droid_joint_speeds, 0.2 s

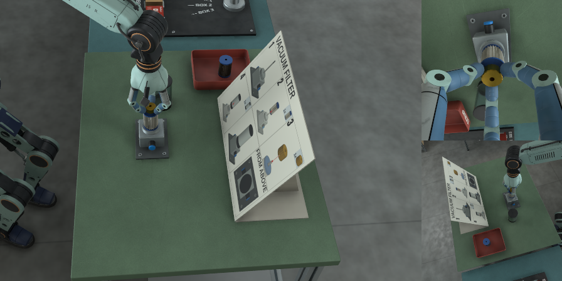R joints 4 33 69 1 68 -168, 581 -36 141, 0 1 -100, -96 28 0, 25, tips 0 -20 147, 18 11 147, -18 10 148. Torso joints 219. Camera 925 -907 1201, -12 60 -79, 96 28 6

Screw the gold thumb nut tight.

[0.00, 0.00, 0.00, 0.00, 0.00, 0.04, 0.93, 0.000, 0.010, -0.012, -0.020, -0.013, -0.013, 0.025, -0.013, -0.017, 0.000]
